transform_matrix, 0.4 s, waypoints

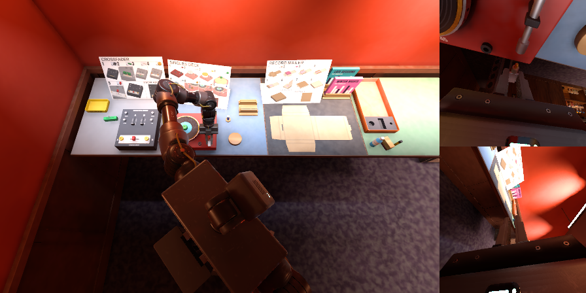R 222 -173 154, 91 41 -6, 6 2 100, 10. L 314 431 111, -33 -38 -86, 77 -64 -1, 17. Base. Camera 17 -36 1273, 26 32 -91, 76 -65 -1
right matrix: -0.409 0.057 0.911 0.222 0.913 0.022 0.408 -0.173 0.003 0.998 -0.061 0.154; gripper: 0.010
left matrix: 0.549 0.769 -0.327 0.314 0.668 -0.639 -0.381 0.431 -0.502 -0.009 -0.865 0.111; gripper: 0.017
base: 0.000 0.000 0.000

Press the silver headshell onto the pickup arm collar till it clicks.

left matrix: 0.560 0.761 -0.328 0.321 0.660 -0.649 -0.379 0.447 -0.501 -0.004 -0.865 0.108; gripper: 0.000
